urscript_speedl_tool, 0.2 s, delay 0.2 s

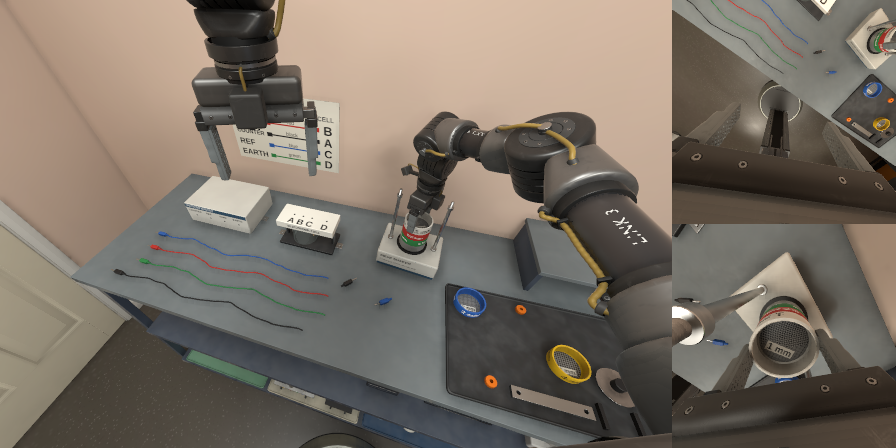R 248 565 563, 0 100 0, 67 0 74, 81. L -94 211 316, 0 100 0, 100 0 9, 110. Base. Camera 741, 0 72 70, 100 0 0

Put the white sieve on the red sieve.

speedl(in_tool([0.002, -0.001, 0.003, 0.00, 0.00, 0.00]), a=5) # right
rq_move(38) # right
speedl(in_tool([0.000, 0.000, 0.000, 0.00, 0.00, 0.00]), a=5) # left
rq_move(0) # left
set_base([0.000, 0.000, 0.00])
